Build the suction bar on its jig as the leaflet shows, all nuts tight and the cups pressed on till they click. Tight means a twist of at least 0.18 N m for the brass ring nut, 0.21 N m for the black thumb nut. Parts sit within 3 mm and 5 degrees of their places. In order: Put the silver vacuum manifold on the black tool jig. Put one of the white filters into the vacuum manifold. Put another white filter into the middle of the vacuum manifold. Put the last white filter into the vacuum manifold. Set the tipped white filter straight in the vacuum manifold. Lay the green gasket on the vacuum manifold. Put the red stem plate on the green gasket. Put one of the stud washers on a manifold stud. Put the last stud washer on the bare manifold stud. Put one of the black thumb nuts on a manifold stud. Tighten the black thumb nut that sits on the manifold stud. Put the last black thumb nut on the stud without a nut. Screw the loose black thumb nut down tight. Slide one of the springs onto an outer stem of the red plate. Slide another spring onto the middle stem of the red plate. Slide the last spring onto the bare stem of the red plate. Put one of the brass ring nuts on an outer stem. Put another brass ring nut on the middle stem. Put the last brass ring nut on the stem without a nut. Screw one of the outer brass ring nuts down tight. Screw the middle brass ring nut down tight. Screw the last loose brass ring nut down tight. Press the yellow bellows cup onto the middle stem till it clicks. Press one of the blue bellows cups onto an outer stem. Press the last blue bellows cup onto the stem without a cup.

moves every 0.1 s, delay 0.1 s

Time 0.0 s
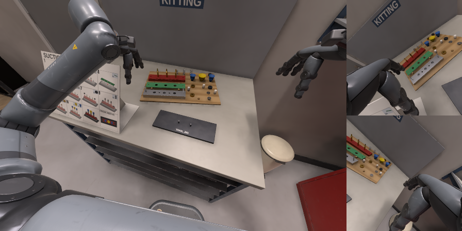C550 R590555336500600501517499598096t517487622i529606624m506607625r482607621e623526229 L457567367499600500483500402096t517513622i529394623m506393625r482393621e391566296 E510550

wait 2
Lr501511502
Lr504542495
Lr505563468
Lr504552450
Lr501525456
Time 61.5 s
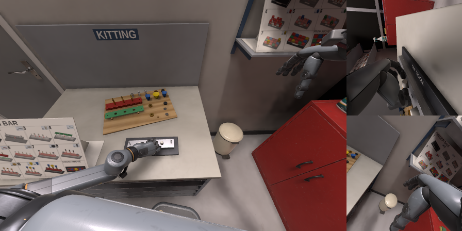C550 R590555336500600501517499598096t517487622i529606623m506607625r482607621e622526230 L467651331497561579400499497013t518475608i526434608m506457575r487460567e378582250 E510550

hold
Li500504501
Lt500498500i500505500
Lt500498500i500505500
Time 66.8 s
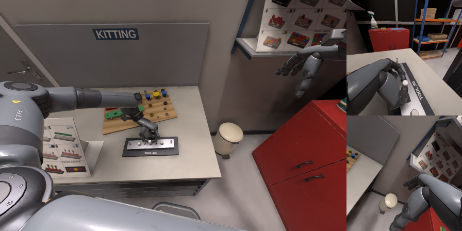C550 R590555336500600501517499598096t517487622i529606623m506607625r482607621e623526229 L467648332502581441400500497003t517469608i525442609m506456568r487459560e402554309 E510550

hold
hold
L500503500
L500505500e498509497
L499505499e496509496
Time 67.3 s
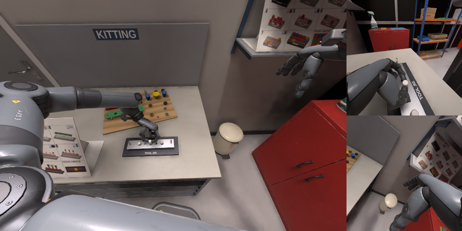C550 R590555336500600501517499598096t517487622i529606623m506607625r482607621e622525229 L467649332501581441400500497003t517469608i525442609m506456568r487459560e401555309 E510550

Le498505498
L500501501
hold
L501501500
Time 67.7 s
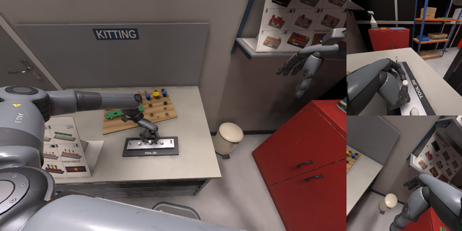C550 R590555336500600501517499598096t517487622i529606623m506607625r482607621e623526229 L467650332501581441400500497003t517469608i525442609m506456568r487459560e401556308 E510550

L501501499
hold
L500501499
L500503500i500502499m500501501r500500501
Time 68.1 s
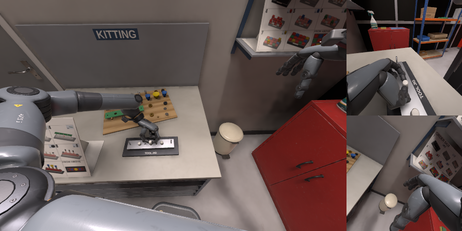C550 R590555336500600501517499598096t517487622i529606623m506607625r482607621e623526229 L467650332501581441400500497003t517469608i525442608m506456568r487459560e401557309 E510550

L500504500
Lm500500501
hold
L500500500
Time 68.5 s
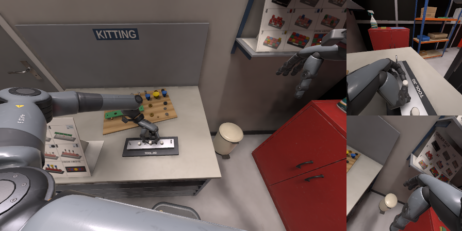C550 R590555336500600501517499598096t517487622i529606623m506607625r482607621e623526229 L467651332501581441400500497003t517469608i525442608m506456569r487459561e401557308 E510550

hold
hold
L500501500
L500503500t501498499
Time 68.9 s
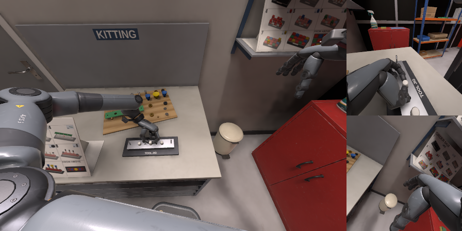C550 R590555336500600501517499598096t517487622i529606623m506607625r482607621e623526229 L467651332501581441400500497003t517469608i525442608m506456569r487459561e401557309 E510550

Lt500499500i500501500
Lt500501500i500499500
Lt500501500
Lt500502500i500498500
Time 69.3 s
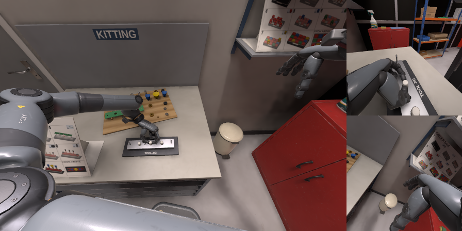C550 R590555336500600501517499598096t517487622i529606623m506607625r482607621e623526229 L467652332501581441400500497004t518469608i525441609m506456569r487459561e402558309 E510550

Lt500503500i500497500
Lt500506500i501493500m500500501r500500501
Lt500508501i501492500m500500503r500501503
Lt499508501m500500504r500501504
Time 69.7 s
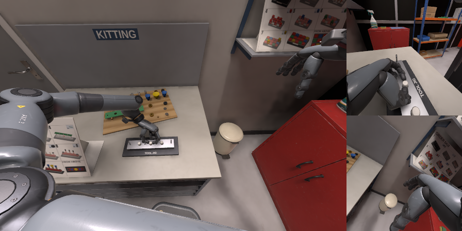C550 R590555336500600501517499598096t517487622i529606623m506607625r482607621e623526229 L467652332501581441400500497009t518472608i525438609m506456569r487459561e402558309 E510550

Lt499505500m500500504r500501504
Lm500500503
hold
Lm500500501
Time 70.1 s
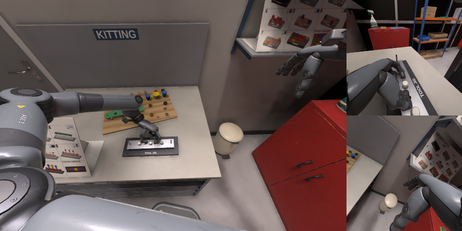C550 R590555336500600501517499598096t517487622i529606623m506607625r482607621e623526229 L467652332501581441400499497019t517479608i526432609m506456574r487460566e402558309 E510550

Lt500499500
hold
L500499500t499501499i500498500
L500491499
L500482500500499500500t500503500i500496500
L499477502t501507502i501492500
L497477503501497501500t500512510i501487508
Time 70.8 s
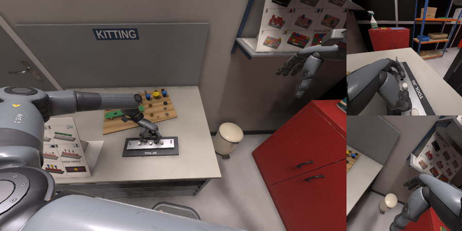C550 R590555336500600501517499598096t517487622i529606623m506607625r482607621e623526229 L467648332502581441400499496021t517480607i526429609m506456574r487460566e400556308 E510550

L493481506504492503500t500509507i501489508
L490487510507486505500
L488491511508484505500t500502501
L487491512508484505500t500501501
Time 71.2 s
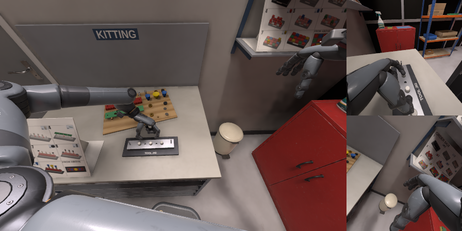C550 R590555336499600501517499598096t517487622i529606623m506607625r482607621e622526229 L464640335505584447401496484038t517491615i527416617m506456574r487460566e394548303 E510550

L488491513508484506500e488480485
L488491513508484506500e489479484
L488491512508484505500e490481484
L488492513509484505500
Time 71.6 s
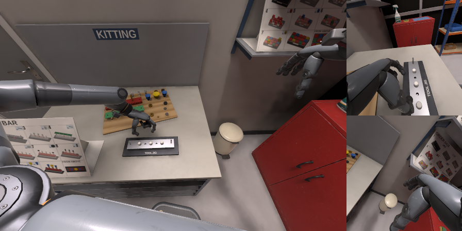C550 R590555336500600501517499598096t517487622i529606623m506607625r482607621e623526229 L459636341509591459409491460039t517492616i527416617m506456574r487460566e388539296 E510550

L487492513509484506500
L487492512508484506500
L488492512508484506500
L489492512509484506500
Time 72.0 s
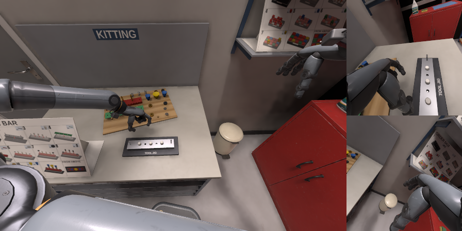C550 R590555336500600501517499598096t517487622i529606623m506607625r482607621e623526229 L453633347509596473422490438039t517492616i527416617m506456574r487460566e385533289 E510550

L489491512509484505500
L489491513508483505500
L489492513508483505500
L489492512509484505500
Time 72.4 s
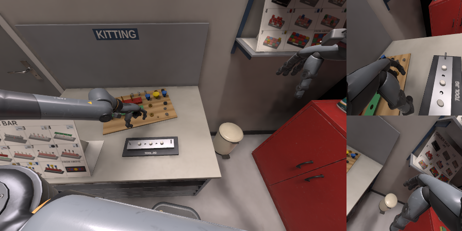C550 R590555336500600501517499598096t517487622i529606623m506607625r482607621e623526229 L448629353506599489443494418039t517492616i527416617m506456574r487460566e381531282 E510550

L489493511508486505500
L492494510507488504500
L496496506504493502500
hold
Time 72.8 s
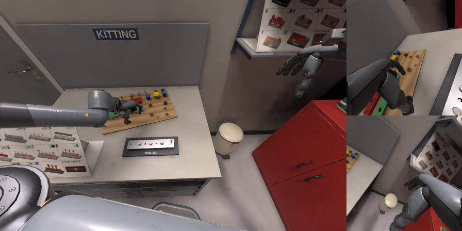C550 R590555336500600501517499598096t517487622i529606623m506607625r482607621e623526229 L444626358500600499459499409039t517492616i527416617m506456574r487460566e380533280 E510550

L500500501
hold
hold
Lt500502502i500497503m500500505
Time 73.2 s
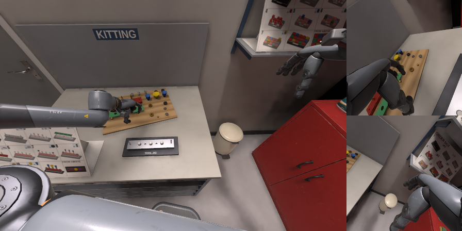C550 R590555336500600501517499598096t517487622i529606623m506607625r482607621e623526229 L443626358500600500460500408039t517492616i527416617m506456574r487460566e380533280 E510550

Lt500508506i501490507m500495523
Lt500515507i501486507m500471543
Lt500516504i501485503m500448542
Lt500513501i501492501m500448526
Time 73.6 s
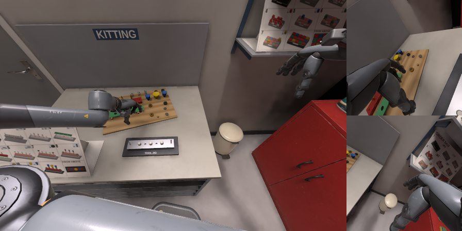C550 R590555336500600501517499598096t517487622i529606623m506607625r482607621e623526229 L443626358500600500460500408073t517506623i528401624m506431617r487460566e380533280 E510550

Li500496500m500463507
Li500497499m500482500
Li500497499
hold
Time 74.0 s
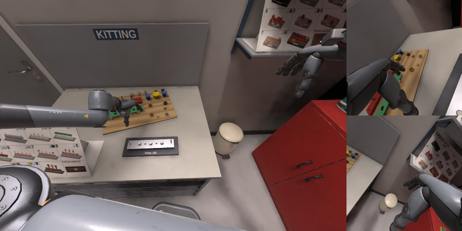C550 R590555336500600501517499598096t517487622i529606623m506607625r482607621e623526229 L444626358500600500460500408096t517512622i529396624m506395625r487460566e380533280 E510550

hold
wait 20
Le497507497
Le495511494
hold
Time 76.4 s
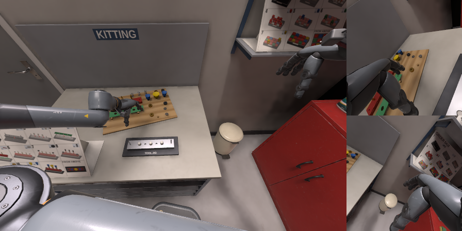C550 R590555336500600501517499598096t517487622i529606623m506607625r482607621e622526229 L444626359500600500460500408096t517512622i529394623m506393624r487460566e379534279 E510550

Le496509495
L500499500e496512495
Le496510495
Le497510496
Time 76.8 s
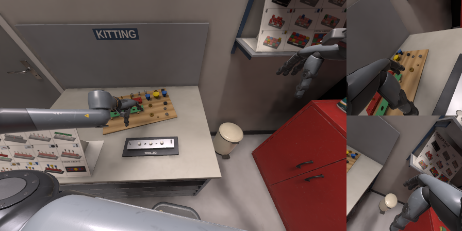C550 R590555336500600501517499598096t517487622i529606623m506607625r482607621e623526229 L443626358500600500460500408096t517512622i529394623m506393624r487460566e377539277 E510550

Le497513495
Le497513495
Le497513495
Le497516494
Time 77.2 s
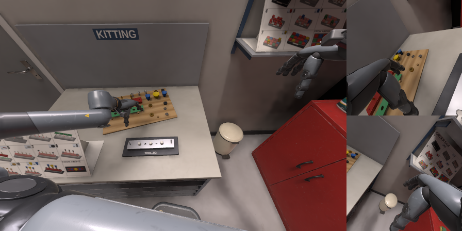C550 R590555336500600501517499598096t517487622i529606623m506607625r482607621e623526229 L443626358500600500460500408096t517512622i529394623m506393624r487460566e376543275 E510550

Le497521493
Le498523493
Le498525491
Le499529490
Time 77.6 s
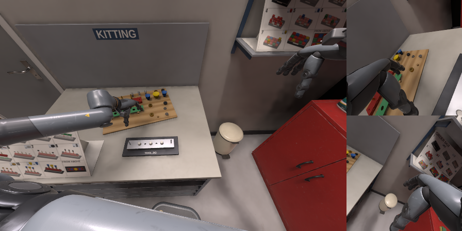C550 R590555336500600501517499598096t517487622i529606623m506607625r482607621e623526229 L444626358500600500460500408096t517512622i529394623m506393624r487460566e375552272 E510550

L499500500e501534489
Le504536490
hold
Le501509497
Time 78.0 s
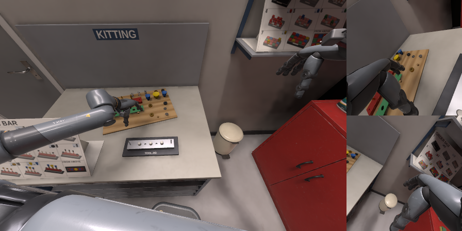C550 R590555336500600501517499598096t517487622i529606623m506607625r482607621e623526229 L444626358500600500460500408096t517512622i529394623m506393624r487460566e376567267 E510550

hold
hold
hold
hold
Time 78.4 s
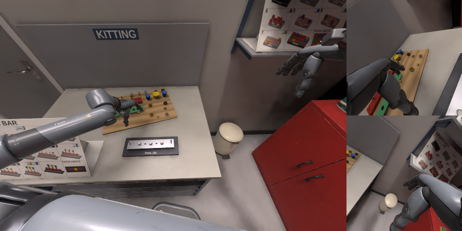C550 R590555336500600501517499598096t517487622i529606623m506607625r482607621e623526229 L443626358500600500460500408096t517512622i529394623m506393624r487460566e376568267 E510550

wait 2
L494502508500496501500t500489502i499508501m500504500
L487504517500491501500t500483502i499514501m500510500
L481509524500486500500t500482502i499515501m500512500
L476513528500483500500t500494500i499512500m500512500
